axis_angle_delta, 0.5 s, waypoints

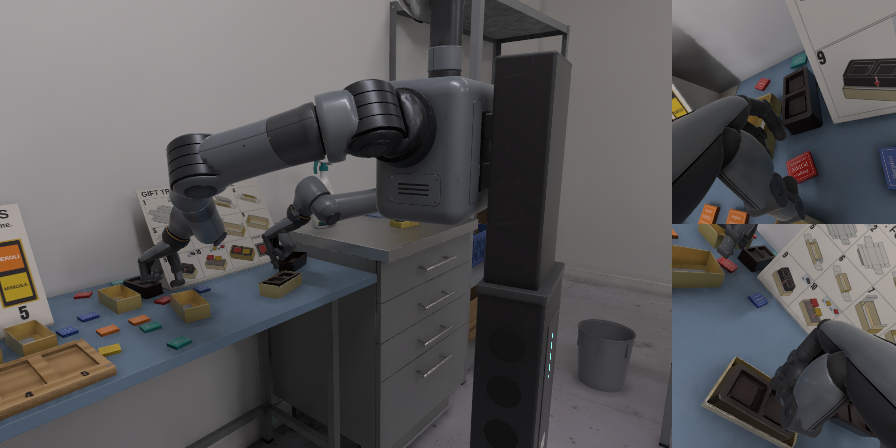R 512 -30 874, 0 0 -100, 99 12 0, 0, tips 24 44 81, 24 48 124, 6 44 75, -13 40 67. L 705 193 841, 0 1 -100, -94 -35 0, 27, tips 17 -16 108, 27 -76 109, 6 -44 75, -13 -40 67. Base. Camera -266 852 1229, 54 -81 -21, -83 -55 -2

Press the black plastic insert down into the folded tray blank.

right position: 0.0 -5.6 -2.1; rotation: -0.30 0.13 -0.94 0.1; thumb: 0.1 0.0 0.0; index: 0.0 -0.1 0.0; middle: 0.0 0.0 0.0; ring: 0.0 0.0 0.0
left position: 0.0 0.0 0.0; gripper: 2.8; thumb: 0.0 0.0 0.0; index: 0.0 0.0 0.0; middle: 0.0 0.1 -0.1; ring: 0.0 0.0 0.0
base: 0.0 0.0 0.0
